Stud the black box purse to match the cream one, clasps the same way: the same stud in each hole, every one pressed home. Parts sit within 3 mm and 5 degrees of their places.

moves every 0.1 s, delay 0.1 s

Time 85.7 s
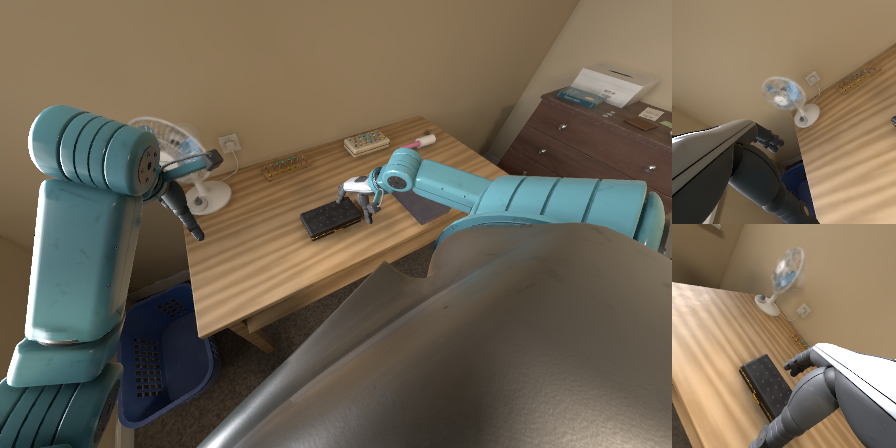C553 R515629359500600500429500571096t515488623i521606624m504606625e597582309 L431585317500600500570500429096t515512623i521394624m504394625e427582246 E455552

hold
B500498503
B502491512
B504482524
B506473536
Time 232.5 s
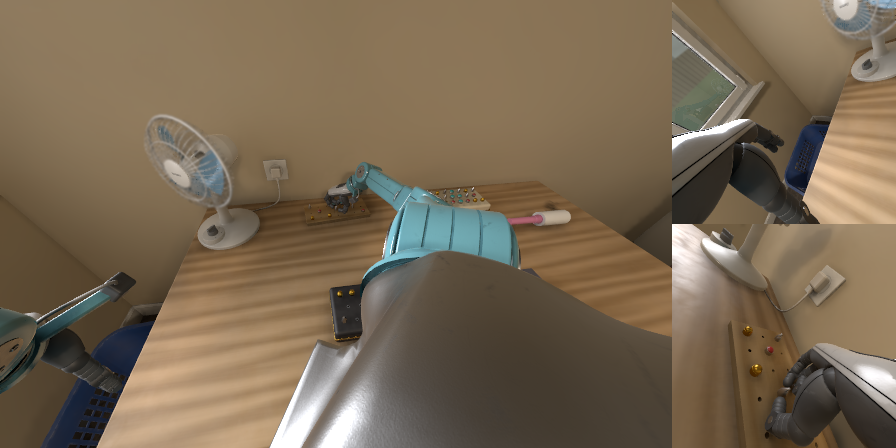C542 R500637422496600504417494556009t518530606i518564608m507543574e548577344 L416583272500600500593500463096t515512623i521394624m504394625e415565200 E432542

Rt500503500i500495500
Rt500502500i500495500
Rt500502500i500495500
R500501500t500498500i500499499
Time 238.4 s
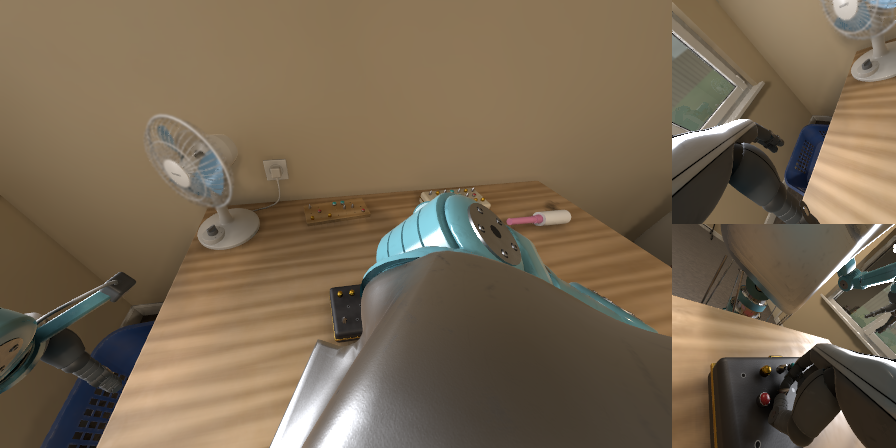C542 R536628320496600496432494427001t518534606i519556608m507544563e589580284 L416583272500600500593500463096t515512623i521394624m504394625e415564200 E432542

hold
R500498500
R500497500
hold
Rt501507497i501493497m500501500
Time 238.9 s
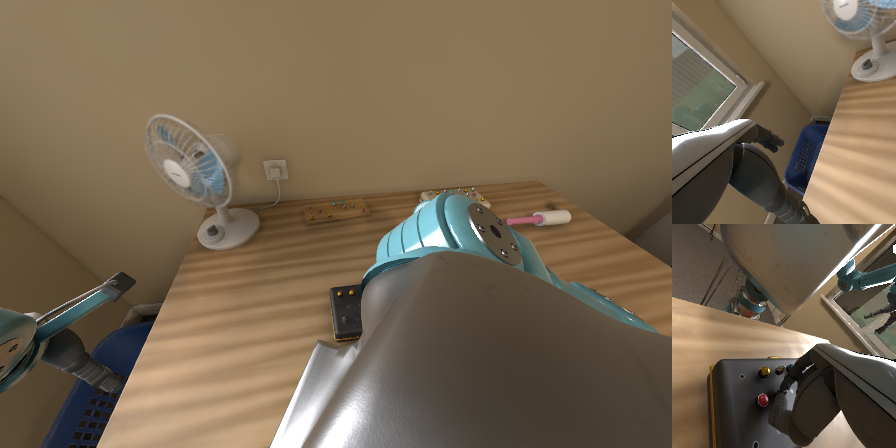C542 R536627320496600495432494427001t518534606i519556608m507544563e590579284 L416583272500600500593500463096t515512623i521394624m504394625e415564200 E432542

hold
R500499500
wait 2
R500495500
R500492500
hold
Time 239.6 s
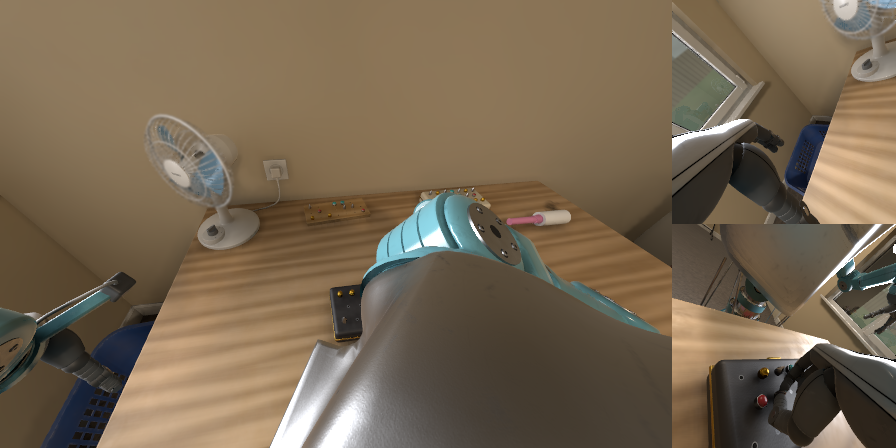C542 R536626320496600495432494427001t518534607i518555609m507545563e590579284 L416583272500600500593500463096t515512623i521394624m504394625e415564200 E432542

R500498500
Rt501505498
hold
Ri501496498
Rt500502499i500498499
Rt500499500i500499500
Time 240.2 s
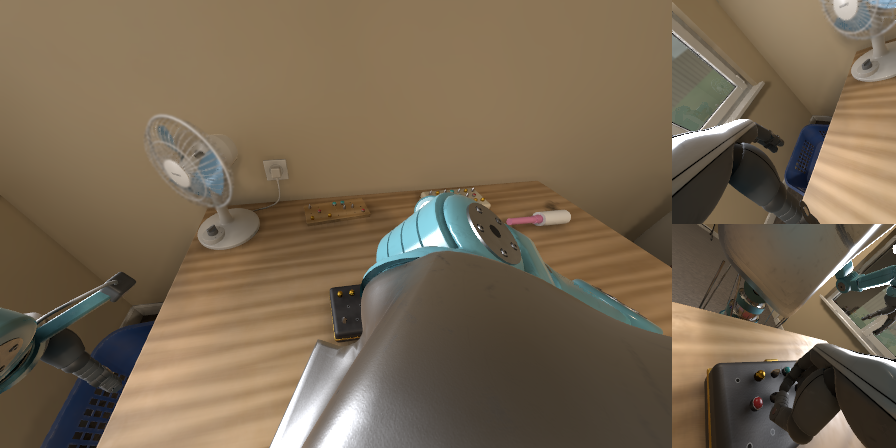C542 R536624320496600495432494427000t518537605i519552608m507545563e590579284 L416583272500600500593500463096t515512623i521394624m504394625e415564200 E432542

Ri500501500
Rt500498500i500502500
Rt500497500i500503500
Rt500493502i499510500m500499504
Rt499490502i498512500m500498507
Rm500498507
Rt499497499i499505500m500500506
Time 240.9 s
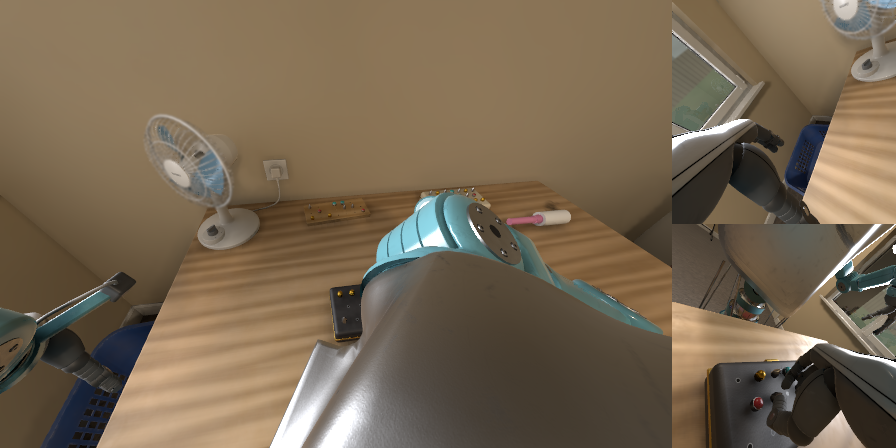C542 R536624320496600495432494427007t518530607i518562607m507544566e590579284 L416583272500600500593500463096t515512623i521394624m504394625e415564200 E432542

Rt500500499m500500505
R500497500
R500492500
R499486502500503500500
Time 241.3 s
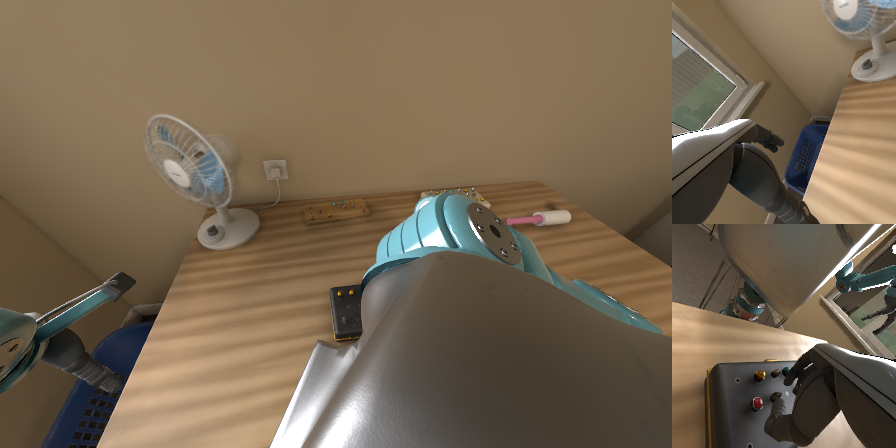C542 R536624320496600495432494427012t517527606i517567608m507543573e590578284 L416583272500600500593500463096t515512623i521394624m504394625e415564200 E432542

R497481505500507499500
R494481513500512500500
R491485525500516500500
R489490536500518500500
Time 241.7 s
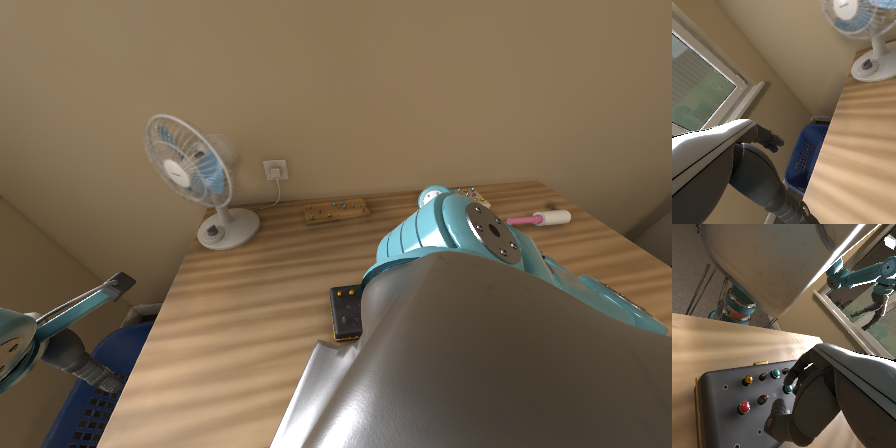C542 R535617322496600496425494434012t517528606i517567608m507543574e591577285 L416583272500600500593500463096t515512623i521394624m504394625e415564200 E432542

R488495542500519500500
R487498545500520500500
R486500546501520500500
R486501547501519500500
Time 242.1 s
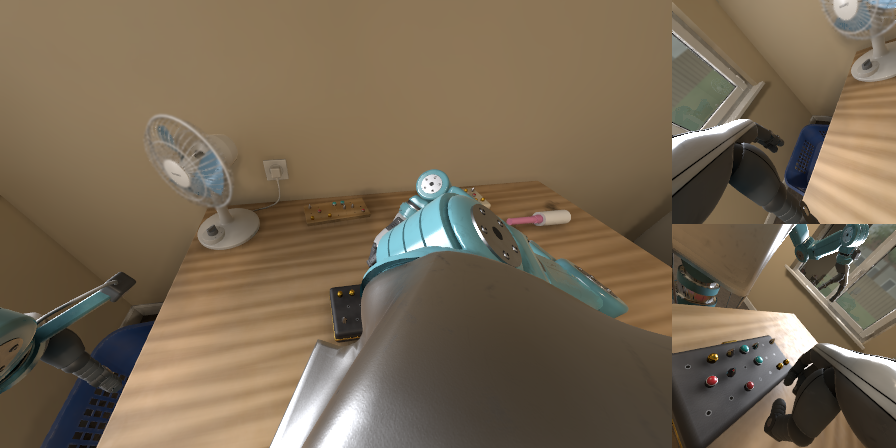C542 R530614339495600497410494456012t517527606i517567608m507543574e588579295 L416583272500600500593500463096t515512623i521394624m504394625e415564200 E432542

R486501547501519500500
R485501548501519500500
R483501549501519500500
R483501549501520500500
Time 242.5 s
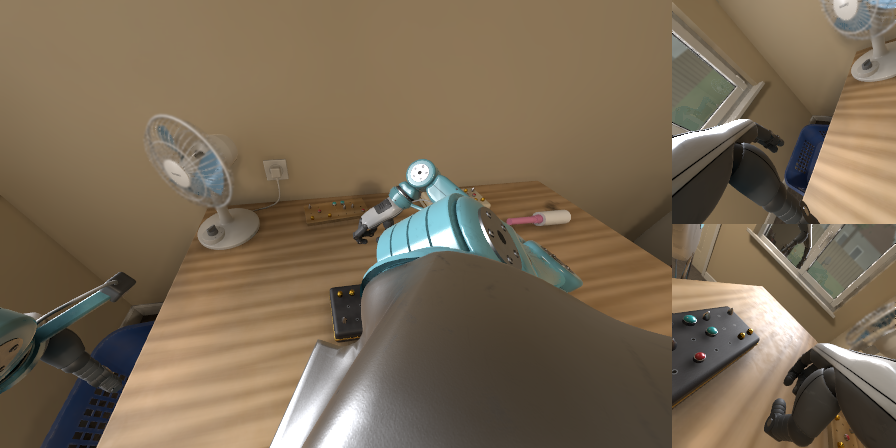C542 R524614359494600498402494483012t517527606i517567608m507543574e584581307 L416583272500600500593500463096t515512623i521394624m504394625e415564200 E432542

R483500548501520500500
R484500546501519500500
R485500545501519500500
R486501545501520500500e486493524
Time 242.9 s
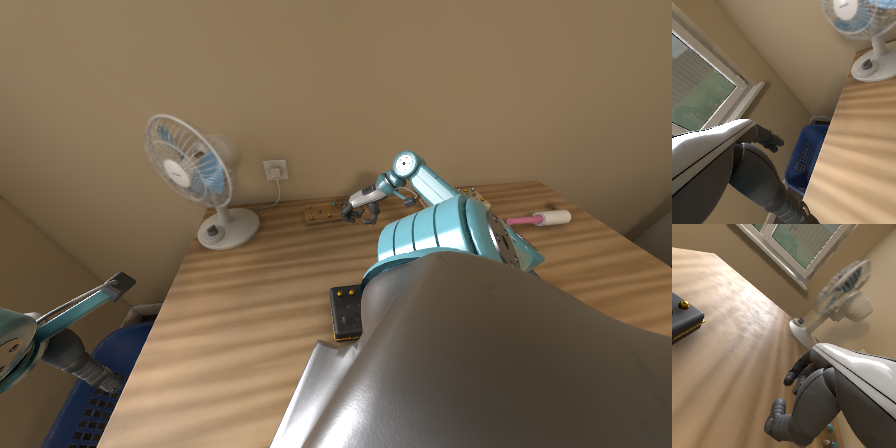C542 R516614379494600500401494511012t517527606i517567608m507543574e577580319 L416583272500600500593500463096t515512623i521394624m504394625e415564200 E432542

R485501547501520500500
R484501548501519500500
R482503547501519499500
R482506546501520499500
